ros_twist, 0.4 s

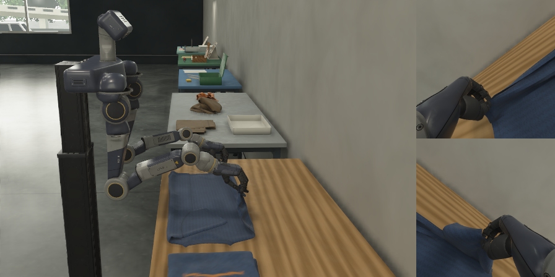R 528 -216 936, 38 1 -93, 93 3 38, 0, tips 17 47 121, 22 61 125, 4 57 124, -12 54 122, -27 56 110. L 516 270 868, 38 1 -93, -92 -3 -38, 0, tips 18 -47 122, 22 -60 126, 4 -55 125, -12 -51 121, -28 -53 109. Base. Camera 305 -1713 1572, 7 96 -28, 100 -7 1

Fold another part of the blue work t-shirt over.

right_twist: {linear: {x: -0.102, y: -0.006, z: -0.035}, angular: {x: -0.01, y: -0.22, z: 0.00}}
right_gripper: {position: 0.000}
right_thumb: {thumb_x: 0.000, thumb_y: 0.000, thumb_z: 0.000}
right_index: {index_x: 0.000, index_y: -0.003, index_z: 0.000}
right_middle: {middle_x: 0.000, middle_y: 0.000, middle_z: 0.000}
right_ring: {ring_x: 0.000, ring_y: 0.000, ring_z: 0.000}
right_little: {little_x: 0.000, little_y: 0.000, little_z: 0.000}
left_twist: {linear: {x: -0.039, y: -0.001, z: -0.009}, angular: {x: 0.00, y: -0.21, z: 0.00}}
left_gripper: {position: 0.000}
left_thumb: {thumb_x: 0.000, thumb_y: 0.000, thumb_z: 0.000}
left_index: {index_x: 0.002, index_y: 0.005, index_z: -0.001}
left_middle: {middle_x: 0.000, middle_y: 0.000, middle_z: 0.000}
left_ring: {ring_x: 0.000, ring_y: 0.000, ring_z: 0.000}
left_little: {little_x: 0.000, little_y: 0.002, little_z: 0.000}
cmd_vel: {linear: {x: 0.000, y: 0.000}, angular: {z: 0.000}}
